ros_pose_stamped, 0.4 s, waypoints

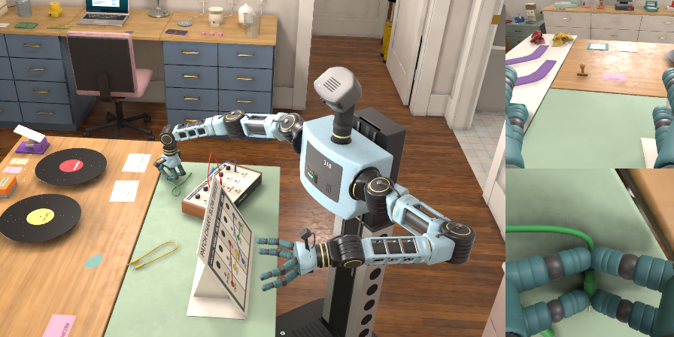R 377 -686 -6, -2 -2 -100, 34 -94 1, 0, tips 19 -6 110, 19 7 110, -19 8 108, -19 -9 109. L 544 329 391, 88 -45 -15, -45 -89 0, 112, tips 19 66 131, 19 -66 131, -19 -66 131, -19 66 131. Base. Camera 1134 1234 1374, -43 -72 -54, -86 50 2
right_pose: {position: {x: 0.3770, y: -0.6859, z: -0.0063}, orientation: {x: 0.985, y: 0.172, z: -0.013, w: 0.006}}
right_gripper: {position: 0.0000}
right_thumb: {thumb_x: 0.0186, thumb_y: -0.0059, thumb_z: 0.1095}
right_index: {index_x: 0.0186, index_y: 0.0073, index_z: 0.1096}
right_middle: {middle_x: -0.0186, middle_y: 0.0084, middle_z: 0.1080}
right_ring: {ring_x: -0.0186, ring_y: -0.0087, ring_z: 0.1086}
left_pose: {position: {x: 0.5443, y: 0.3292, z: 0.3907}, orientation: {x: 0.738, y: -0.176, z: 0.633, w: 0.154}}
left_gripper: {position: 0.1117}
left_thumb: {thumb_x: 0.0186, thumb_y: 0.0661, thumb_z: 0.1311}
left_index: {index_x: 0.0186, index_y: -0.0661, index_z: 0.1310}
left_middle: {middle_x: -0.0186, middle_y: -0.0661, middle_z: 0.1310}
left_ring: {ring_x: -0.0186, ring_y: 0.0661, ring_z: 0.1310}
base: {forward: 0.0000, left: 0.0000, turn_left: 0.000}

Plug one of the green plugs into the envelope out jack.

right_pose: {position: {x: 0.3774, y: -0.6868, z: 0.0090}, orientation: {x: 0.985, y: 0.172, z: -0.012, w: 0.005}}
right_thumb: {thumb_x: 0.0186, thumb_y: -0.0020, thumb_z: 0.1065}
right_index: {index_x: 0.0186, index_y: 0.0015, index_z: 0.1055}
right_middle: {middle_x: -0.0186, middle_y: 0.0047, middle_z: 0.1060}
right_ring: {ring_x: -0.0186, ring_y: -0.0042, ring_z: 0.1061}
left_pose: {position: {x: 0.5442, y: 0.3282, z: 0.3909}, orientation: {x: 0.738, y: -0.176, z: 0.633, w: 0.154}}
